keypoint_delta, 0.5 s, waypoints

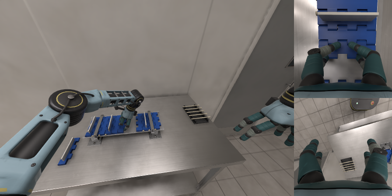R 395 296 207, 0 100 0, -99 0 14, 112, tips 19 -66 131, 19 66 131, -19 66 131, -19 -66 131. L -159 501 443, -45 89 -5, -12 0 99, 16, tips 19 20 128, 19 -12 126, -19 -43 131, -19 40 131. Base. Camera 574, 0 56 83, 100 0 0

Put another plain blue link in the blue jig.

R500500500500500500500500500i500500500 L500501500494499555507499446t500527503i500466505m500496501r500507501 B500500500
